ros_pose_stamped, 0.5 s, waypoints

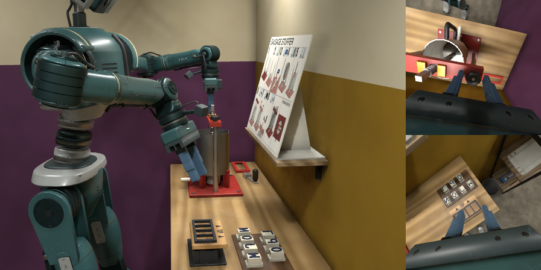R 392 -266 1026, 41 -10 -91, -23 -97 0, 40. L 370 405 1081, 1 -1 -100, -13 99 -1, 44. Base. Camera 504 -1284 1326, -10 98 -20, 100 9 -1
right_pose: {position: {x: 0.3919, y: -0.2661, z: 1.0255}, orientation: {x: 0.970, y: -0.114, z: 0.215, w: 0.024}}
right_gripper: {position: 0.0404}
left_pose: {position: {x: 0.3698, y: 0.4050, z: 1.0814}, orientation: {x: -0.065, y: 0.998, z: -0.004, w: 0.002}}
left_gripper: {position: 0.0438}
base: {forward: 0.0000, left: 0.0000, turn_left: 0.000}

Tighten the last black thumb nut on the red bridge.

left_pose: {position: {x: 0.3700, y: 0.4045, z: 1.0814}, orientation: {x: -0.064, y: 0.998, z: -0.004, w: 0.002}}
left_gripper: {position: 0.0355}
